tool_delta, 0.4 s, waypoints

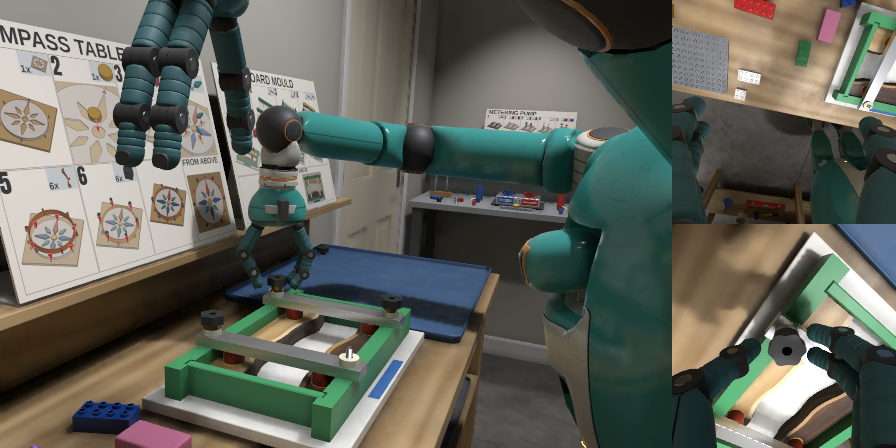R -84 255 840, 0 100 0, 95 0 32, 39, tips 0 -29 145, 12 27 146, -12 28 147. L -93 19 393, 0 100 0, 20 0 98, 126, tips 0 75 145, 12 -74 147, -12 -74 147. Base. Camera 1218, 1 19 98, 100 -5 0

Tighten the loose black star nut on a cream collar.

R500500500500500501489t500506500i500494500m500492500 L500500500 B500500500
